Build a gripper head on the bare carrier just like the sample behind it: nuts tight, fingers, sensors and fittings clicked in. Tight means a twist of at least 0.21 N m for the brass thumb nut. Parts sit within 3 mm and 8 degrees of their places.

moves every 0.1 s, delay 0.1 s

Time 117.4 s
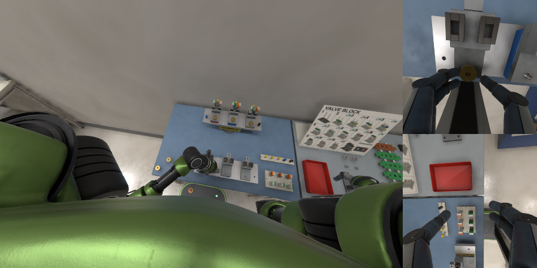C564 R651659263517598505488507401069t500456646i512542647m488542647e570657240 L510698290501600500598499482036t500528646i512473647m488475646e424652241

L515498511
L511499527
L509499536i500509498
L502499532i500515497
L491498524i500515497
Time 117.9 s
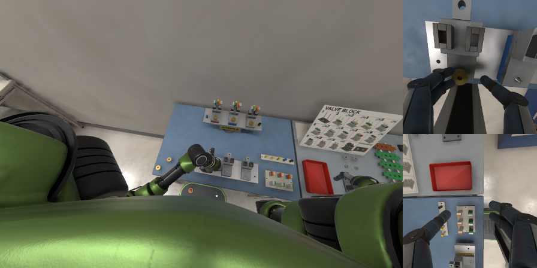C564 R651659263517598505488507401069t500456646i512542647m488542647e570657240 L514698295500600500598500482044t500528646i512468647m488464647e429654245

L483500501i500505499m500512499
L482500471i500499501m500511499
L492500458i500497501m500504500
L507500465i500497501m500501500
L515500488m500498500
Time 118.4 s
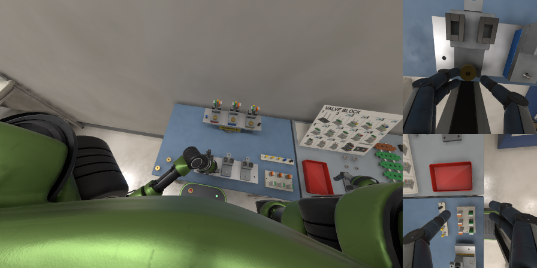C564 R651659263517598505488507401069t500456646i512542647m488542647e570657240 L510698290501600500598499482036t500528646i512473647m488475647e424652241

L514500512
L510499527
L509499535i500509499
L502500530i500514498
L492500523i500514498
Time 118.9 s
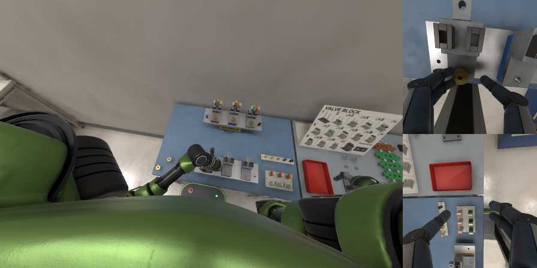C564 R651659263517598505488507401069t500456646i512542647m488542647e570657240 L514698295500600500598500482044t500528646i512468648m488464648e429654245

L484501501i500506499m500512499
L483500471i500499500m500511498
L492499458m500505499
L508499466m500501500
L516500489i500499500m500498500
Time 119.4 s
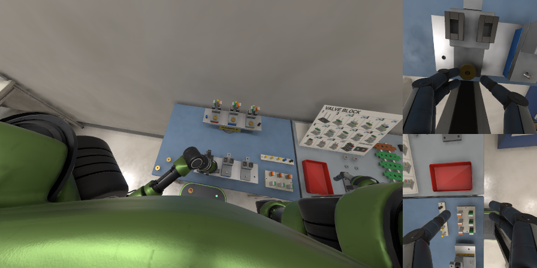C564 R651659263517598505488507401069t500456646i512542647m488542647e570657240 L510698289501600500598499482036t500528646i512473647m488476646e424652241

L515501512
L511501528i500504500
L510501536i500510499
L503501532i500516498
L492500524i500516498m500506500
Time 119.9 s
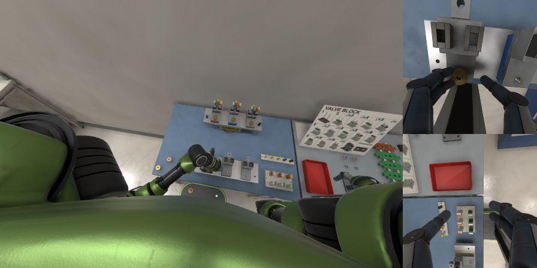C564 R651659263517598505488507401069t500456646i512542647m488542647e570657241 L515698295500600500598500483045t500528646i512467648m488463647e429654246

L484501501i500507499m500514499
L482502472i500499500m500513499
L492501459m500509499
R498498498 L507500466m500506499
L515499488i500499500m500499500
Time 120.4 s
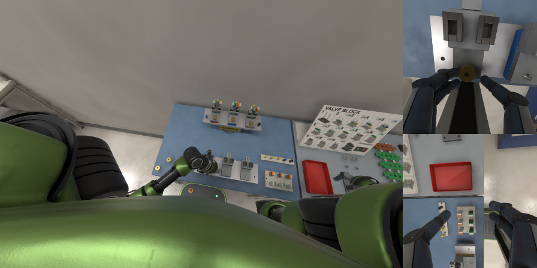C564 R651659262517598505488507401069t500456646i512542647m488542647e570657240 L510699290501600500598499482036t500528646i512472647m488477646e424652241

L514500511i500502500m500496501
L510500527i500506499m500496500
L508500535i500511499m500497500
L502500532i500516498
L491498524i500516498
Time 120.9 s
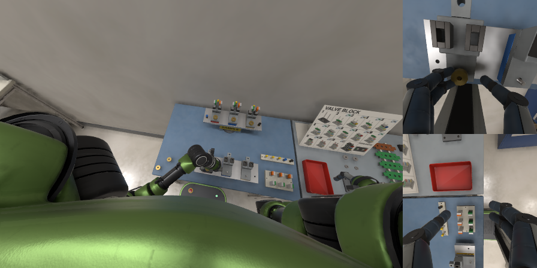C564 R651659263517598505488507401069t500456646i512542647m488542647e571657241 L514699295500600500598500482045t500528646i512467647m488464648e429654245

L483498502i500507499m500512499
L482499472i500499500m500511498
L492499460i500496501m500505500
L506498467m500501500
L514498489m500498500
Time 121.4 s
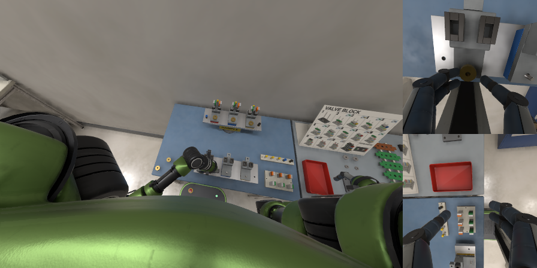C564 R651659263517598505488507401069t500456646i512542647m488542647e570657240 L510698290501600500598499482036t500528646i512473647m488475646e424652241

L515498511m500498500
L511498526i500503499
L510498534i500509498
L502499531i500514497
L491499523i500514497m500506499
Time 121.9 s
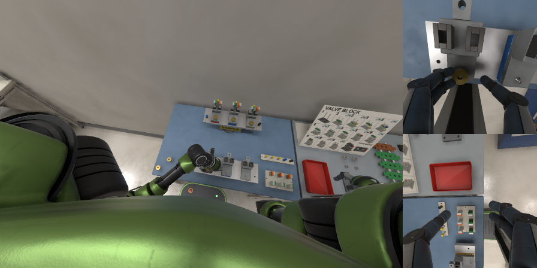C564 R651659263517598505488507401069t500456646i512542647m488542647e570657240 L514698295500600500598500482044t500528646i512468647m488464648e429654245

L484500501i500505499m500512498
L483500471i500499501m500511499
L493500458m500504500
L508500466m500501500
L516500490i500499500m500498500
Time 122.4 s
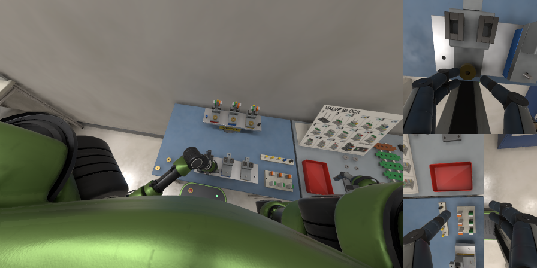C564 R651659263517598505488507401069t500456646i512542647m488542647e570657240 L510698289501600500598499482036t500528646i512473647m488475646e424652241

L514500513i500501500
L509500528i500505499
L507500536i500511499
L500501532i500516498
L490500524i500514498
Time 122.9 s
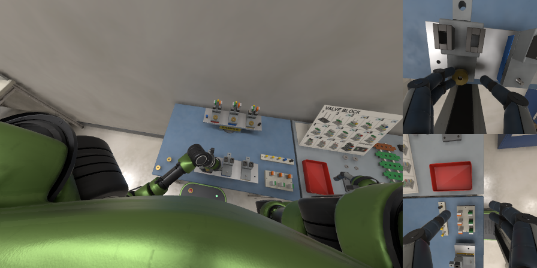C564 R651659263517598505488507401069t500456646i512542647m488542647e570657240 L514698296500600500598500482044t500528646i512469647m488464647e429654245

L485501513i500504499m500512499
L487500504i500498500m500510499
Lm500503500
Lm500499500
hold
